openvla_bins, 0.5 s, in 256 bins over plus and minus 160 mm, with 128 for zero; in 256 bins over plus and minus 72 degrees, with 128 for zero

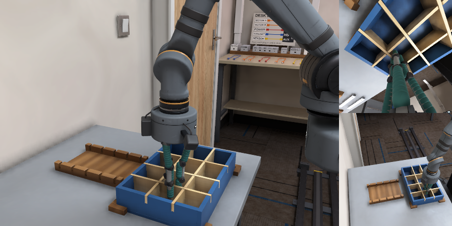R 8 181 713, -1 95 32, 43 -29 86, 11. Base. Camera 447, 0 -95 -32

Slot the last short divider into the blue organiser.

128 128 128 128 128 127 48 128 128 128
